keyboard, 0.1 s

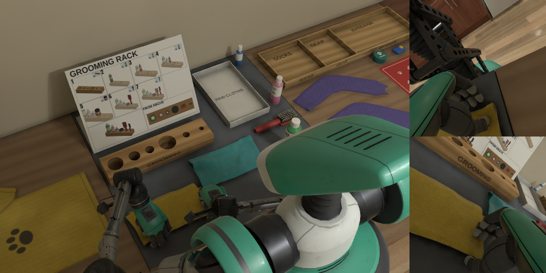R 41 1248 731, -3 100 8, -30 -8 95, 36, tips 15 21 124, 21 73 125, 4 72 125, -13 73 122, -28 75 109. L -131 1248 629, -3 100 4, -68 -5 73, 26, tips 15 -26 125, 21 -67 125, 4 -67 125, -13 -68 122, -28 -71 110. Base. Camera 1272, 2 77 63, 100 -3 0

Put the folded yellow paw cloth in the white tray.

R> f3 x1 L> d1 f3
